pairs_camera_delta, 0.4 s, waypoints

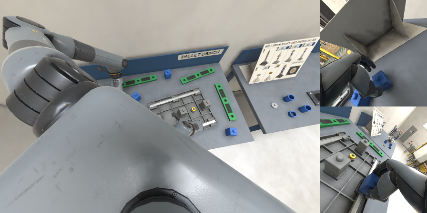R 188 129 733, 0 37 93, 94 -31 13, 38, tips 16 20 124, 26 74 125, 6 74 125, -14 43 57. L -270 -74 812, 0 38 93, -7 -92 38, 60, tips 17 -8 123, 27 -85 125, 6 -85 124, -13 -41 66. Base. Head 36 68. Camera 810, 0 -38 -93

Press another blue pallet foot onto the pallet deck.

R: position x=-1 y=+3 z=+8 grip=-15 thumb thumb_x=+3 thumb_y=+29 thumb_z=-8 index index_x=-1 index_y=-16 index_z=-3 middle middle_x=+0 middle_y=-15 middle_z=-5 ring ring_x=+0 ring_y=+0 ring_z=+0 | L: position x=-1 y=+14 z=+35 grip=-19 thumb thumb_x=+0 thumb_y=-12 thumb_z=+0 index index_x=-1 index_y=+10 index_z=+0 middle middle_x=+0 middle_y=+10 middle_z=+0 ring ring_x=+0 ring_y=+0 ring_z=+0 | base forward=+0 left=+0 turn_left=+0.0
